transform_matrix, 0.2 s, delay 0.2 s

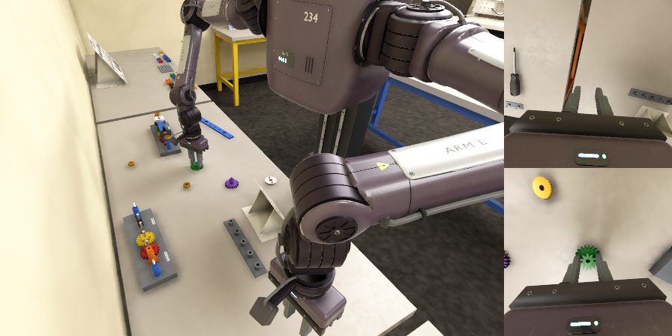R 239 -406 22, 0 0 -100, 35 -94 0, 29. L 430 343 211, 0 0 -100, 0 -100 0, 28. Base. Camera 630 475 699, -49 -63 -60, -79 61 0
right matrix: 0.938 0.347 -0.002 0.239 0.347 -0.938 0.001 -0.406 -0.001 -0.002 -1.000 0.022; gripper: 0.029
left matrix: 1.000 -0.003 0.003 0.430 -0.003 -1.000 -0.001 0.343 0.003 0.001 -1.000 0.211; gripper: 0.028
base: 0.000 0.000 0.000

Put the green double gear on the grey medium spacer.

right matrix: 0.938 0.347 -0.003 0.240 0.347 -0.938 0.001 -0.406 -0.002 -0.002 -1.000 0.030; gripper: 0.000
